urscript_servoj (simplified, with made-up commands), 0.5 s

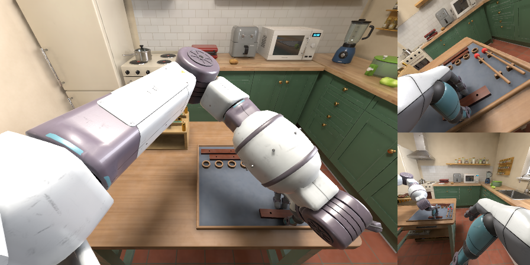R joints 14 58 64 111 116 -102 3, 401 -551 1152, -7 55 -83, 92 36 15, 119, tips 21 -13 152, 30 130 154, 6 130 155. L joints 123 21 -116 121 57 -97 143, 600 4 827, 0 0 -100, -78 -63 0, 31, tips 22 -32 153, 34 -84 155, 9 -84 155. Torso joints 408. Base. Head 40 38. Camera 211 56 1372, 60 51 -61, 65 -76 0
right: servoj([0.2379, 1.0088, 1.1109, 1.9391, 2.0311, -1.7744, 0.0525])
right: rq_move(0)
right: set_thumb([0.021, -0.013, 0.152])
right: set_index([0.030, 0.130, 0.154])
right: set_middle([0.006, 0.130, 0.155])
left: servoj([2.1553, 0.3659, -2.0196, 2.1045, 0.9985, -1.6854, 2.4949])
left: rq_move(188)
left: set_thumb([0.022, -0.032, 0.153])
left: set_index([0.034, -0.084, 0.155])
left: set_middle([0.009, -0.084, 0.155])
set_torso([0.408])
set_base([0.000, 0.000, 0.0000])
set_head([0.7055, 0.6615])

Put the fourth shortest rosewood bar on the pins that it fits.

left: servoj([2.1551, 0.3654, -2.0210, 2.1033, 0.9973, -1.6862, 2.4947])
left: rq_move(234)
left: set_thumb([0.022, -0.043, 0.152])
left: set_index([0.033, -0.074, 0.154])
left: set_middle([0.009, -0.076, 0.153])
set_base([0.000, 0.000, -0.0003])
